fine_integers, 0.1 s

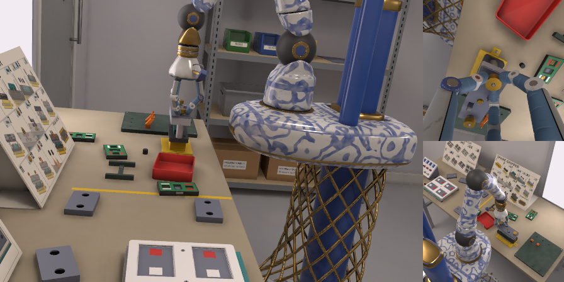R 364 -16 124, 0 0 -100, 99 -16 0, 20, tips 0 -17 146, 16 9 146, -15 10 146. Base. Camera 570 1261 426, -22 -93 -29, -97 20 12
36407,-1592,12410,23892,20373,35,1977,0,-1734,14637,1565,930,14629,-1505,1007,14628,0,0,0

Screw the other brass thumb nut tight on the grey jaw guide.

36331,-1647,12388,28045,14108,26,495,0,-880,14276,504,371,14130,-596,211,14127,-2,-1,0
